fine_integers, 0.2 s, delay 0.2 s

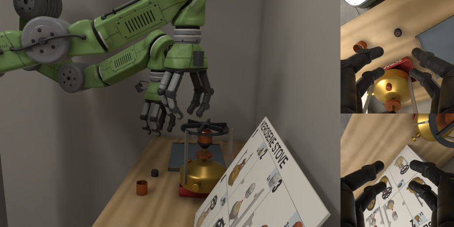R 589 -139 276, 0 0 -100, 80 61 0, 37, tips 19 -27 147, 18 26 147, -18 26 146, -18 -26 146. L 498 101 162, 1 0 -100, 49 87 0, 41, tips 18 29 146, 18 -28 146, -18 -28 147, -18 29 147. Base. Camera 622 -833 427, -9 97 -22, 99 10 2
58867,-13933,27566,13953,28139,-28,3709,1862,-2663,14657,1842,2647,14684,-1842,2631,14647,-1842,-2620,14617,49769,10062,16231,8008,30329,36,4076,1811,2852,14644,1843,-2824,14646,-1842,-2834,14654,-1842,2850,14656,0,0,0

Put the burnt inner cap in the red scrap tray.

58924,-13950,27546,13951,28129,-39,3716,1866,-2646,14653,1842,2698,14628,-1842,2603,14619,-1842,-2612,14623,47024,11699,7880,9830,29802,23,4076,1807,2836,14642,1842,-2838,14636,-1842,-2807,14651,-1842,2948,14649,4,-2,1
